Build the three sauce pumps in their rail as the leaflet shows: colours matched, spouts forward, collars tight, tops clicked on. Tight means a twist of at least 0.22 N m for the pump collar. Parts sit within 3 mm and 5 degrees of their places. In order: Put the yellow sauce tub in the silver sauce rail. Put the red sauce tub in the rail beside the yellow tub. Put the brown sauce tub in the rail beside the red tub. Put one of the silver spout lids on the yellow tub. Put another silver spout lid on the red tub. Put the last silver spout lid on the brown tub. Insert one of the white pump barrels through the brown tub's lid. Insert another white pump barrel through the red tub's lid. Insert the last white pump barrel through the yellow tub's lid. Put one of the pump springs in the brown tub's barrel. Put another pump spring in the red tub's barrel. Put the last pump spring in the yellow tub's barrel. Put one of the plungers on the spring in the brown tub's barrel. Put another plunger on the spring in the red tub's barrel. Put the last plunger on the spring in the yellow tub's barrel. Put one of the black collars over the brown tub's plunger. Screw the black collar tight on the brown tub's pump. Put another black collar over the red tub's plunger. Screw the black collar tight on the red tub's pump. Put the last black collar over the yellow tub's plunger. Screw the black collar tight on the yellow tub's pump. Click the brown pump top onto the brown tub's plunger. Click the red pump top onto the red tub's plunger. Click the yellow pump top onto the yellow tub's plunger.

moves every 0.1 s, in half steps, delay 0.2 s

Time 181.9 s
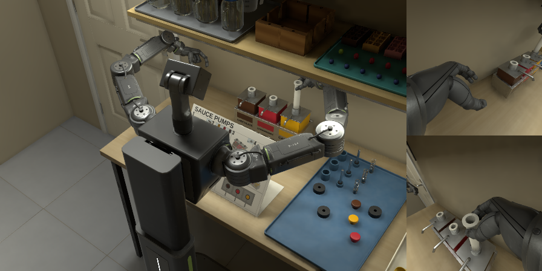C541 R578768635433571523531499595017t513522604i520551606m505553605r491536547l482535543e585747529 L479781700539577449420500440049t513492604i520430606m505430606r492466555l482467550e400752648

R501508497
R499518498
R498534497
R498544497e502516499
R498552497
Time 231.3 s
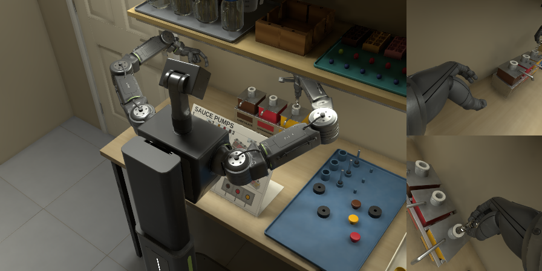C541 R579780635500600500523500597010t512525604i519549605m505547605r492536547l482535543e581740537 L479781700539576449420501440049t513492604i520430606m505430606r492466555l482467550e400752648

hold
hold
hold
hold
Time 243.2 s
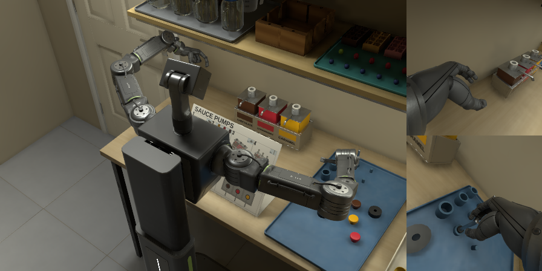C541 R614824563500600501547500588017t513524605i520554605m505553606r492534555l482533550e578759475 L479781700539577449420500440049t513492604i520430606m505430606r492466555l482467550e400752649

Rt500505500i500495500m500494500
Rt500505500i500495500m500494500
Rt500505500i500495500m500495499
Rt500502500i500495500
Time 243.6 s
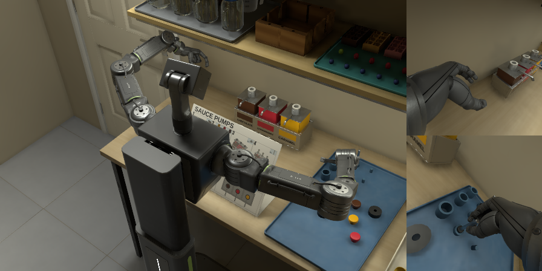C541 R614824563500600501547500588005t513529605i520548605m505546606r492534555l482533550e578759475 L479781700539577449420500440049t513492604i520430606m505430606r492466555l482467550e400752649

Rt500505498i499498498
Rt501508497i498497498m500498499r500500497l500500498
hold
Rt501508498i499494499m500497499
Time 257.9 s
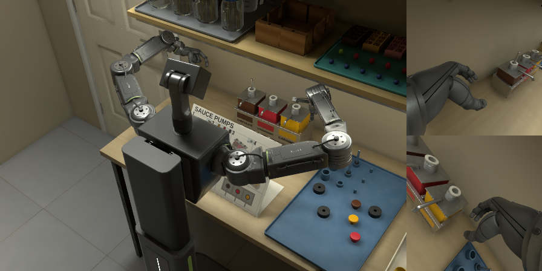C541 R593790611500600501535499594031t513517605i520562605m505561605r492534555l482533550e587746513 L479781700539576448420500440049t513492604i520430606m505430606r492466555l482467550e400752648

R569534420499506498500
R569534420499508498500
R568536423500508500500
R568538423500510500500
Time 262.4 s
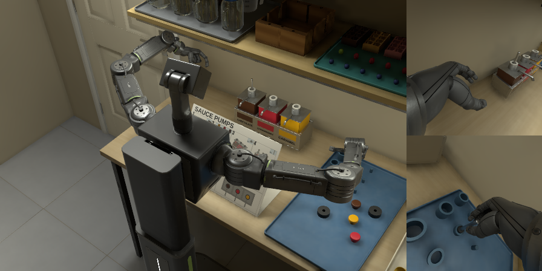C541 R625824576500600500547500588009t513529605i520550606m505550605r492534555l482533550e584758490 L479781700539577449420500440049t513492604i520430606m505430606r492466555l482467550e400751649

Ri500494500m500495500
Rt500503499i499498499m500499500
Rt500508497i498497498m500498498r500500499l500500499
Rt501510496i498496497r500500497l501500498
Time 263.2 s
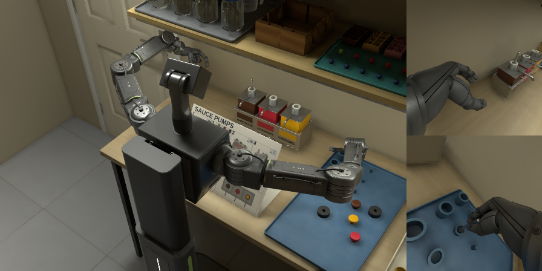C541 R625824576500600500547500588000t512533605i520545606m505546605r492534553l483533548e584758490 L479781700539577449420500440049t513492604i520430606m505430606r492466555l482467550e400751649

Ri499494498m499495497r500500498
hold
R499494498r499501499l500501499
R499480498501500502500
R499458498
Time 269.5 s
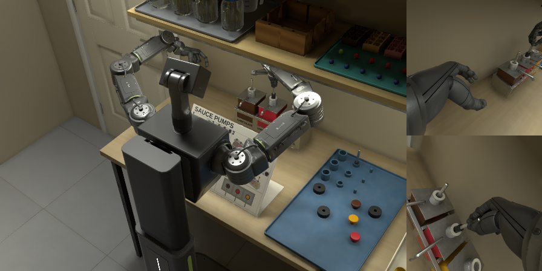C541 R556778651508600504523495597000t514535604i521543605m506546605r491535550l482534545e571735554 L479781700539576449420500440049t513492604i520430606m505430606r492466555l482467550e400751648

R500508496
R500510496
R500510496
R500510496
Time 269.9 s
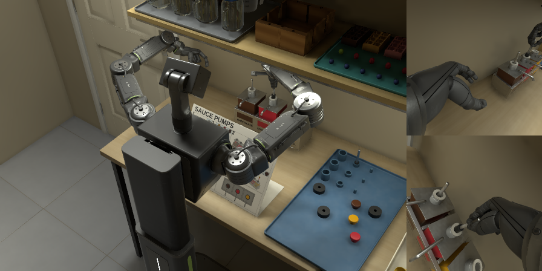C541 R556779651508600504523494597000t514535604i521543605m506546605r491535550l482534545e571736554 L479781700539576449420500440049t513492604i520430606m505430606r492466555l482467550e400751648

R500510496
R500510496
R500510496
R500510496
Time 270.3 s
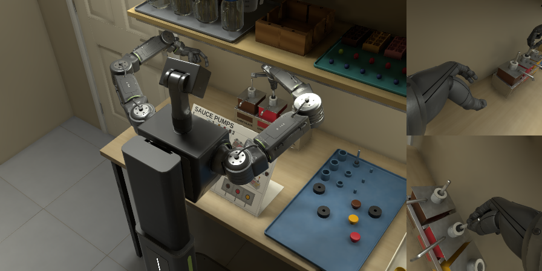C541 R556781651508600504523495597000t514535604i521543605m506546605r491535550l482534545e572737554 L479781700539576449420500440049t513492604i520430606m505430606r492466555l482467550e400751648

R500512496
R500512496
R500512496
R500510496
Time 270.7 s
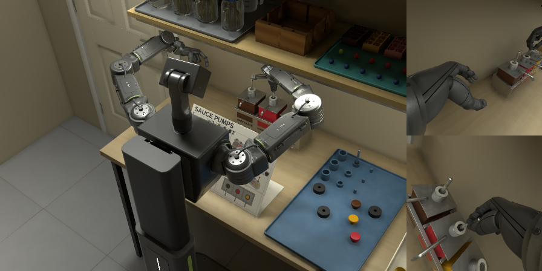C541 R556783651508600504523494597000t514535604i521543605m506546605r491535550l482534545e572738554 L479781700539576449420500440049t513492604i520430606m505430606r492466555l482467550e400751648

R500510496
R500508496
hold
hold
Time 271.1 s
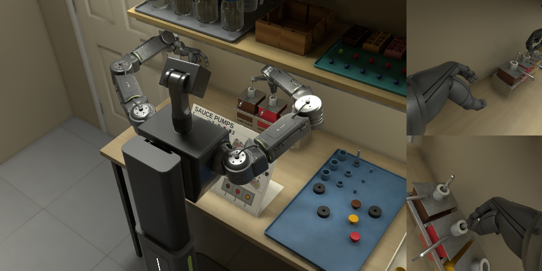C541 R556785651508600504523495597000t514535604i521543605m506546605r491535550l482534545e572739554 L479781700539576449420500440049t513492604i520430606m505430606r492466555l482467550e400751648

hold
Rt499505499m500496499
Rt499500500i500502501m500501500r500500501l500500501
Rt499490501i500510501m500509500r500500502
Rt499483500i500517500m500513499l500500501
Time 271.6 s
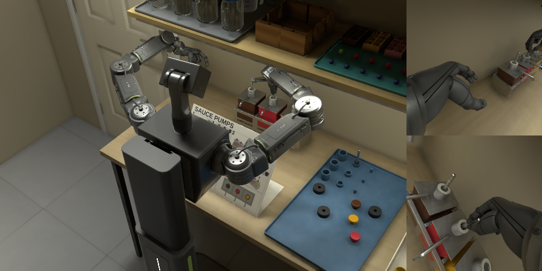C541 R556786650508600504523495597000t514535604i521543605m506546605r491535550l482534545e573739554 L479781700539576449420500440049t513492604i520430606m505430606r492466555l482467550e400751648

Rt499484500i500513499m500513499r500500502l500500501
Ri500513498m500510499l500500501
Ri499509499m500506500r500500502l500500501
Ri498508500l500500501
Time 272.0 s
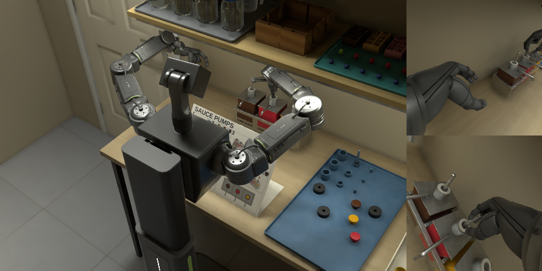C541 R556786650508600504523495597023t513522605i521556605m505559605r492535552l482534547e573739554 L479781700539576449420500440049t513492604i520430606m505430606r492466555l482467550e400751648

Ri497505500r500500502l500500501
R501500497i499498501m500498500l500500501
Ri500496501m500497500l500500501
Ri501495501r500499501l500499502
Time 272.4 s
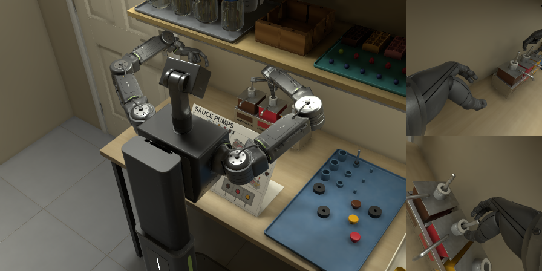C541 R556786650508600504523495597035t512518604i519566605m505564605r492535554l482533548e572739554 L479781700539576448420500440049t513492604i520430606m505430606r492466555l482467550e400751648

hold
hold
hold
R509484495e497490499
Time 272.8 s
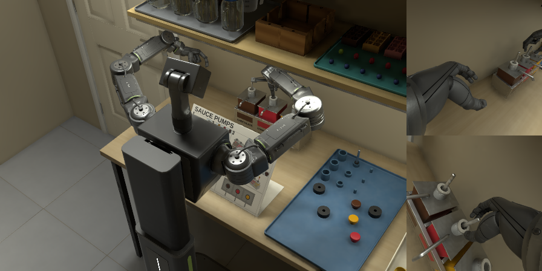C541 R556786651508600504523494597031t512518604i520561606m505561605r492534556l482532550e572740554 L479781700539576449420500440049t513492604i520430606m505430606r492466555l482467550e400751648

R520470491
R542460480
R561462466
R578474452499502503500
R584492442498506504500
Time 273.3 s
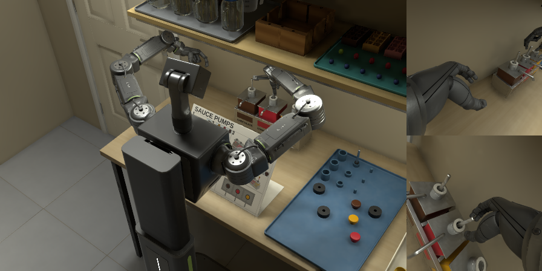C541 R559782650508600504523494597031t512518604i520561606m505561605r492534556l482532550e573738552 L479781700539576448420500440049t513492604i520430606m505430606r492466555l482467550e400751648

R586508433497508506500e533510437
R584514430497508506500e532512435
R583516428497508506500e529514434
R582518426497508506500e527518435
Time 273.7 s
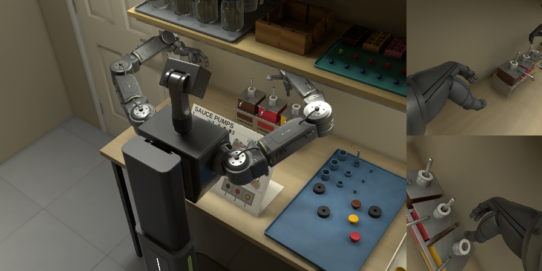C541 R572780641506600503525496597031t512518604i520561606m505561605r492534556l482532550e579738543 L479781700539576448420500440049t513492604i520430606m505430606r492466555l482467550e400751648

R580522427497508506500e522520438
R579526428497508506500e518522441
R580532430498508504500e516524444
R581534432498508501500e514524445
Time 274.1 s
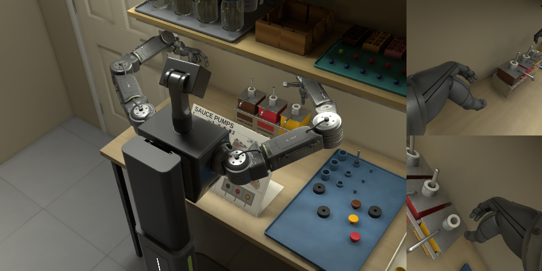C541 R586783629502600501530498595031t512518604i520561606m505561605r492534556l482532550e583741531 L479781700539576448420500440049t513492604i520430606m505430606r492466555l482467550e400751648

R581538432500508500500e512524449
R579538433500510500500
R579540433500510500500
R580538435500508500500
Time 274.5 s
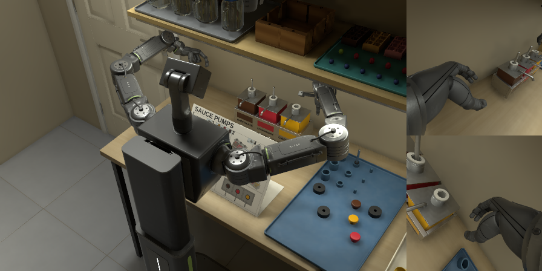C541 R600789618500600500534500594031t512518604i520561606m505561605r492534556l482532550e586745521 L479781700539576449420500440049t513492604i520430606m505430606r492466555l482467550e400751648

R578538436500508500500
R576538437500508500500
R578540436499510498500
R580542435499510498500e500518472
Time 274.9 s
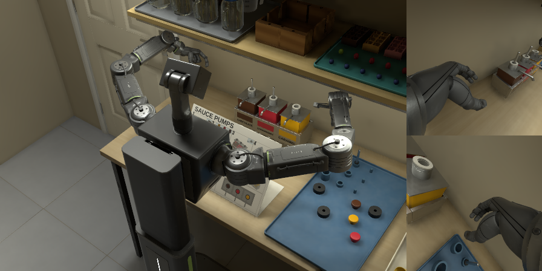C541 R613796608500600501539500592031t512518604i520561606m505561605r492534556l482532550e587749512 L479781700539577449420500440049t513492604i520430606m505430606r492466555l482467550e400751648

R579542433500510500500e499516478
R576540432500510500500e499516478
R561544441e500520484
R545546458501506497500
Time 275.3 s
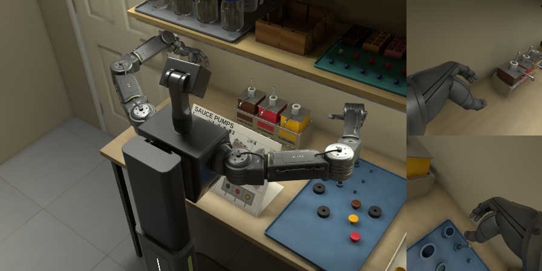C541 R627803597500600500544500590031t512518604i520561606m505561605r492534556l482532550e587752507 L479781700539577449420500440049t513492604i520430606m505430606r492466555l482467550e400751648

R524548474
R511540487
R501524495
R499510498
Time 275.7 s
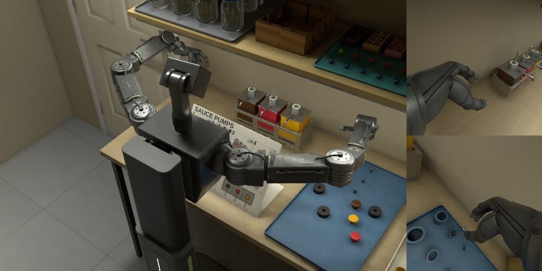C541 R636811589500600500547499588031t512518604i520561606m505561605r492534556l482532550e587756505 L479781700539577449420500440049t513492604i520430606m505430606r492466555l482467550e400751648

hold
hold
hold
hold
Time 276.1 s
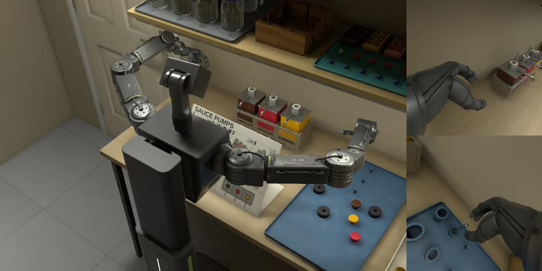C541 R636814589501600500547499588031t512518604i520561606m505561605r492534556l482532550e587757505 L479781700539577449420500440049t513492604i520430606m505430606r492466555l482467550e400751648

hold
R498498501
R497498502
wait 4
R499506498
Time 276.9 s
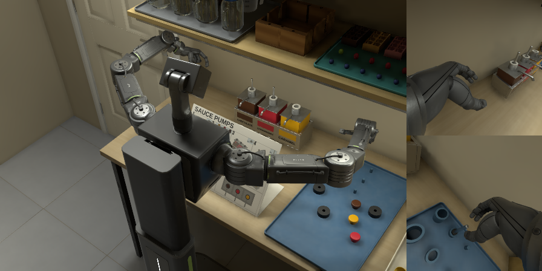C541 R636814589501600500547499588031t512518604i520561606m505561605r492534556l482532550e587757505 L479781700539577449420500440049t513492604i520430606m505430606r492466555l482467550e400751648

R499514498
R501526497
R502534499
R502540499
R500538500
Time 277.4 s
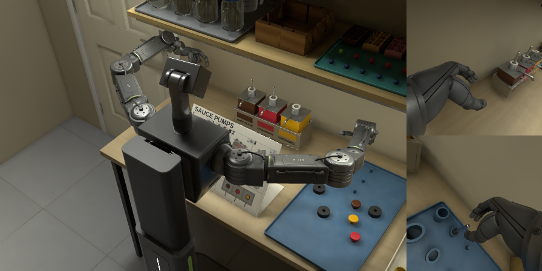C541 R636816589501600500547499588031t512518604i520561606m505561605r492534556l482532550e587758505 L479781700539577449420500440049t513492604i520430606m505430606r492466555l482467550e400751648

R499530498500500500500
R499522498
hold
hold
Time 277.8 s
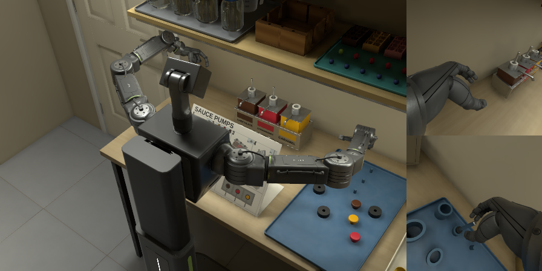C541 R636823589501600500547499588031t512518604i520561606m505561605r492534556l482532550e587760507 L479781700539577449420500440049t513492604i520430606m505430606r492466555l482467550e400751648

hold
hold
Rt500505500i500494500m500495500
hold
Ri500494500m500495500
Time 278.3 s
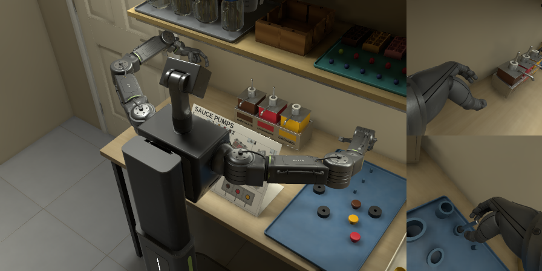C541 R637824589501600500547499588031t512518604i520561606m505561605r492534556l482532550e587761507 L479781700539577449420500440049t513492604i520430606m505430606r492466555l482467550e400751648

Rt500504500i500494500m500495500
Rt500504500i500494500m500495500
Rt500504500i500493500m500495500
Rt500505500i500493499m500495500
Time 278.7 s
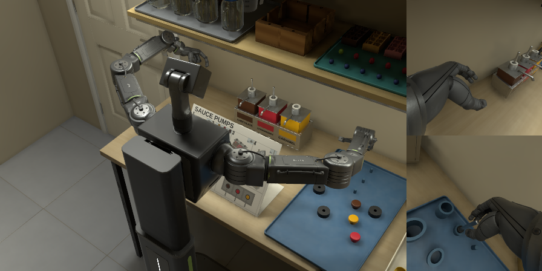C541 R637824589501600500547499588018t512523605i520553606m505554605r492534556l482532550e587761507 L479781700539577449420500440049t513492604i520430606m505430606r492466555l482467550e400751648

Rt500505500i500493499m500495500
Rt500505500i500494500m500495500
Rt500501500i500498500m500495500
Ri499500500m500495500
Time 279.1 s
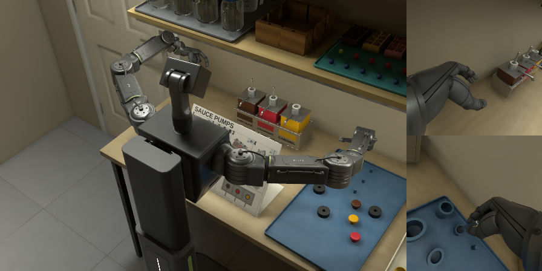C541 R637824589501600500547499588006t512528605i520545605m505548605r492534556l482532550e587761507 L479781700539577449420500440049t513492604i520430606m505430606r492466555l482467550e400751648

Rt501503499i499497499m500500499
Rt501507498i499496499m500500499r500500498l501501499
Rl501500498
Ri499496498m500499499r500500497l501500498
